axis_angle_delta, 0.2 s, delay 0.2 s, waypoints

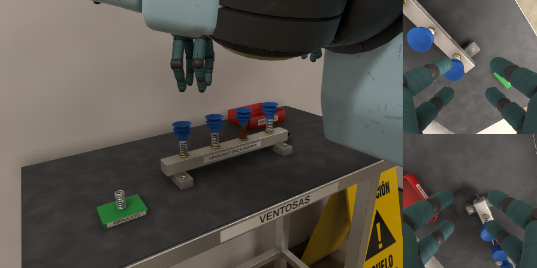R 450 -235 232, 0 0 -100, -92 39 0, 33, tips 19 -24 131, 19 26 131, -19 26 131, -19 -26 131. L 407 127 220, 0 1 -100, -76 66 1, 36, tips 19 27 130, 19 -25 130, -19 -25 130, -19 25 130. Base. Camera -96 381 333, 83 -43 -36, -48 -88 -5

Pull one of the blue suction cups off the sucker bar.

right position: -0.1 -0.6 0.2; rotation: -0.11 -0.02 0.99 2.7; gripper: 2.6; thumb: 0.0 0.1 0.0; index: 0.0 -0.2 0.0; middle: 0.0 -0.2 0.0; ring: 0.0 0.2 0.0
left position: 1.1 -6.3 -1.0; rotation: -0.01 0.00 -1.00 58.9; gripper: 5.0; thumb: 0.0 0.6 0.2; index: 0.0 -0.8 0.2; middle: 0.0 -0.8 0.2; ring: 0.0 0.8 0.2
base: 0.0 0.0 0.1
